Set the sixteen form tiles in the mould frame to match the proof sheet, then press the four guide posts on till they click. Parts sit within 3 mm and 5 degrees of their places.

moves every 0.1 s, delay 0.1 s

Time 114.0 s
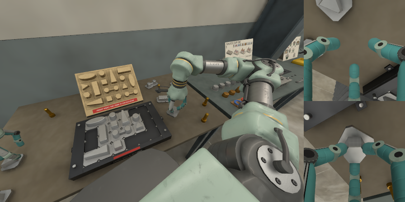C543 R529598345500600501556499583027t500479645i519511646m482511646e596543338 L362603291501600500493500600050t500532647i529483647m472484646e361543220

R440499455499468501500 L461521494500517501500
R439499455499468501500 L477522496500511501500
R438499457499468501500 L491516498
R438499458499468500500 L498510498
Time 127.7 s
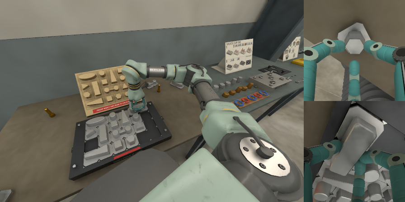C543 R479610357501600500539499408025t500470647i505514640m494514640e549557356 L360612257500600500487500599035t500526647i522487647m478487647e362549186

R502503500 L503517500
R501506500500500501500 L502516500
R501506499500500502500 L501511500
R502505499 L501505499
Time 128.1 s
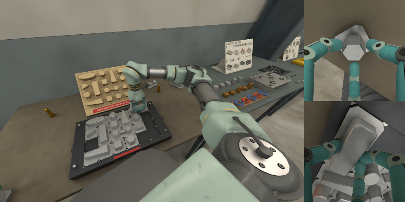C543 R479612357500600499539499408025t500470647i505514640m494514640e549558356 L361618258500600500487500599042t500529647i525486647m475486647e362551187

R502503499500500502500
hold
hold
hold
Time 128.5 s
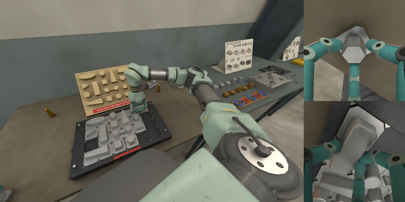C543 R479613357498600499539500408025t500470647i505515640m494514640e550560356 L361619258500600500487500599042t500529647i525486647m475486647e362552187

R501499500t500526489i486487489m514488490 Lt500496500i496502500m504502500
R501498500t500509497i495494497m504494497 L500499499t500488500i490506500m511506500
R501495500t500499500i501500500m499500500 Lt500488500i490506500
R502491500t500497500i502500500m498500500 Lt500497499i496502499m504502499
R505481502500499500500t500497500i503501500m497501500 Lt500488493i483510490m517510490
